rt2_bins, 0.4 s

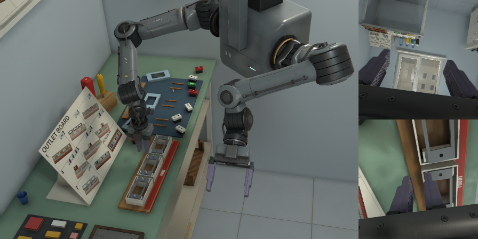R 434 -206 86, 0 0 -100, -63 78 0, 23. L 511 431 420, 67 55 -50, -64 77 0, 94. Base. Camera 1098 1145 1403, -42 -66 -62, -81 58 -7

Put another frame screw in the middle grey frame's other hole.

0 92 63 128 128 127 129 206 128 128 128 128 128 128 0 128 128 128
